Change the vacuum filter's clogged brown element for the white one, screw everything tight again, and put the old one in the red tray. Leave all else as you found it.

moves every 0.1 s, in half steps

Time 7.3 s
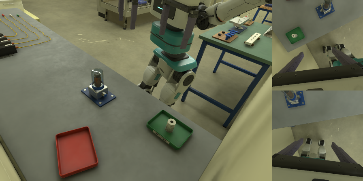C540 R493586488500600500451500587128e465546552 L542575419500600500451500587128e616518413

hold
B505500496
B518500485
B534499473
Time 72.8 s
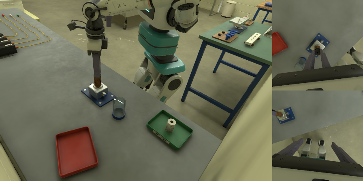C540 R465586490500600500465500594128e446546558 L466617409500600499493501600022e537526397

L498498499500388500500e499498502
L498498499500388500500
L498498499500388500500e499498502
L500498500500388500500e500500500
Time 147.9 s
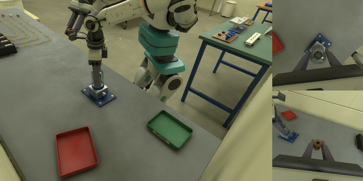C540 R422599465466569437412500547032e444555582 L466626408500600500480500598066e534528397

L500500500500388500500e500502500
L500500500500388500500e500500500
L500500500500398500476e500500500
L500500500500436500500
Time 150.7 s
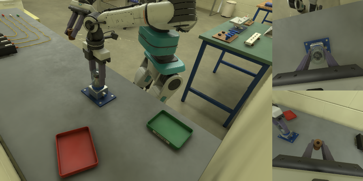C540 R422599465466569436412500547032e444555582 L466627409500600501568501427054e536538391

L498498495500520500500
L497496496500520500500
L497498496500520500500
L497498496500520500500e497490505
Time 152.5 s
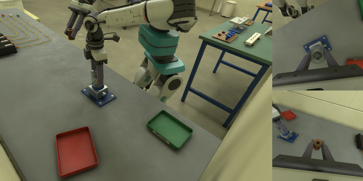C540 R421599465464569437413500549032e444555583 L466627409500600501549500413054e536536392

R438498546500528500500 L500486500
R419498560500538500500 L501468498
R411498569500544500500 L500436500500500500500
R409498573500546500500 L500418500500502500500
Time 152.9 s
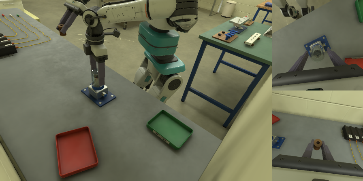C540 R405599477450569449429501570032e445555587 L466620408500600500549500413085e537534393

R407498576502546501500 L502408505500504500500
R406498578502546501500 L507410516501506498515
R407500576499546502500 L518430546501506498500
R408502575500546500500 L525452574500504500500
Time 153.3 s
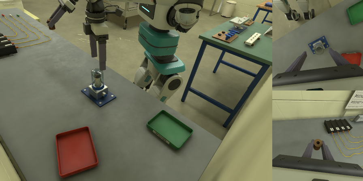C540 R384598494435569469457501590032e445554588 L468601413500600501546501411100e541527395

R409502573502546501500 L530464586500504500500
R412500572502544501500 L530470581500504500500
R414500571499544502500 L523480561
R419500567499542502500 L515486538501502498500
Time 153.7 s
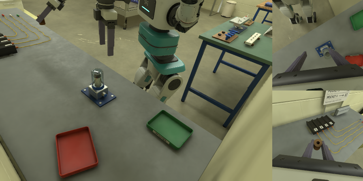C540 R365598510429570492490501600032e444555583 L474595430499600500544500410100e542521398

R436502554502534501500 L508494518
R456500537502522501500
R478500520501510503500
hold
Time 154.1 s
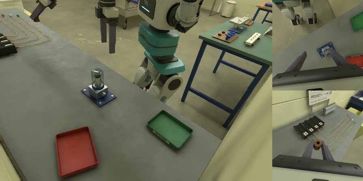C540 R354599519428569506508500600032e444555578 L475594432500600500543500410100e542521399

R500500500500500500500
hold
hold
hold
hold
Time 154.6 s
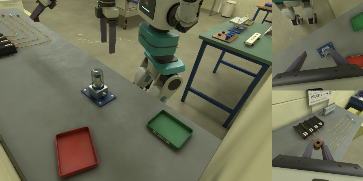C540 R354599519428569506508500600032e444555578 L475594432500600501543500410100e542521399

B500500502
B501500508
B501500517
R501500498 B502500526
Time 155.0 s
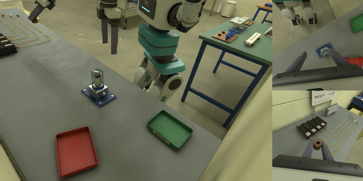C540 R354599512428569503505500600032e442555575 L478594429500600501546500411100e545521398

R502500497 L501500498 B503500535
R500500496 B503500543
L501500498 B504500550
R501498498 B504500557
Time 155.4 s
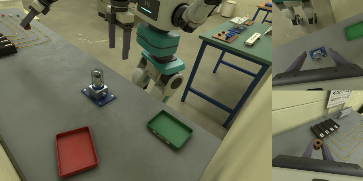C540 R356599483428569494491500600032e435555559 L490594419500600501558500418100e559521398

B505500563
B505501568
R501500498 B506501573
B506500577
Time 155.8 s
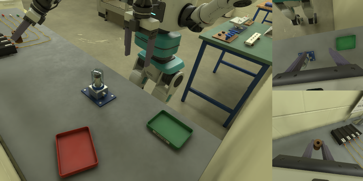C540 R366599441431569478470500595032e427555533 L511594406500600501574501433100e582521400

B506500579
B506501580
L503500499 B506501581
L503500499 B506500581
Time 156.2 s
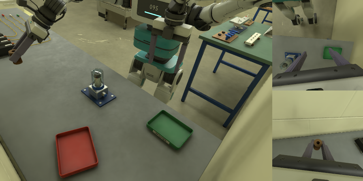C540 R389599396439569462448500585032e426555500 L538594398500600501588501453100e608521410

B506500580
B506500577
B506501574
B505501569
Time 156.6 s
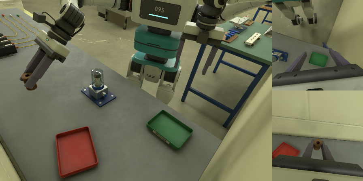C540 R420599360449569449429500571032e432555470 L564594397499600501597501474100e631521425

B505500564
R499498502 B504500558
B504500551
L498500499 B503500544
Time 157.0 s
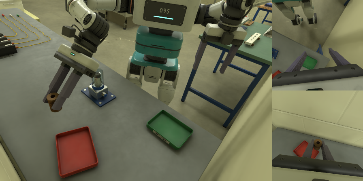C540 R447599339458569441418500558032e441555448 L583594399499600501600501491100e645521439

R499500502 B503500536
R497500501 B502500528
R497500501 B502500519
R497500501 B501500510
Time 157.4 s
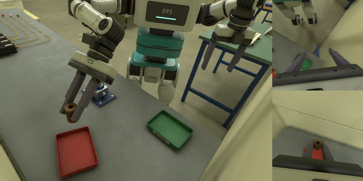C540 R460599331463569438414500551032e446555438 L591594402499600501600501499100e650521447

L498500499
R497500501
hold
hold
L500500500
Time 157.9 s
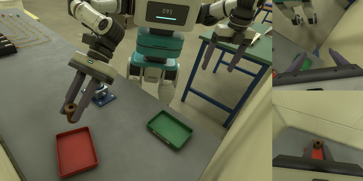C540 R460599331463569438414500551032e446555437 L591594401500600501600500499100e650521447

hold
hold
R499514502
R496532503
R495558502
